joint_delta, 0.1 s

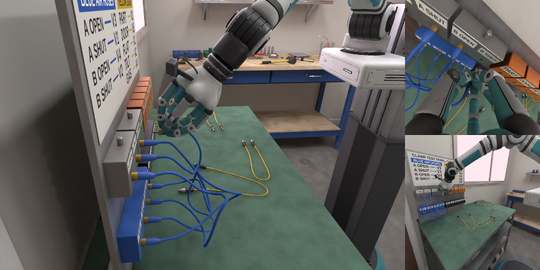R joints -43 54 67 135 -34 -2, 716 480 281, 64 6 -77, -14 -97 -20, 6, tips 0 -10 145, 9 -4 145, 4 6 144, -5 14 147, -12 -8 146. Torso joints 850. Base. Camera 638 1001 520, 1 -90 -45, -100 -1 1

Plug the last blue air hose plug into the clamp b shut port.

R501503496499501499494t500506496i490504494m496493495r505486492l512507493 B500500500
